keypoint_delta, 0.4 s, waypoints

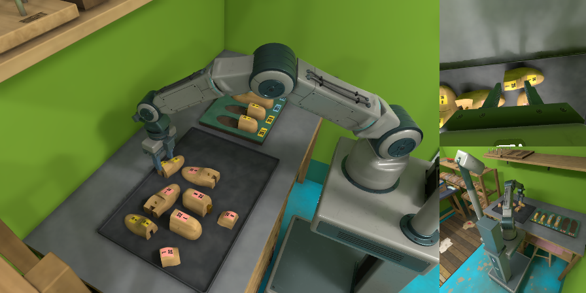R -185 736 671, 0 100 0, 51 0 86, 49. Base. Camera 802, 0 71 71, 100 0 0

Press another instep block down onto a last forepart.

R506489509501500501501500501 B500500500
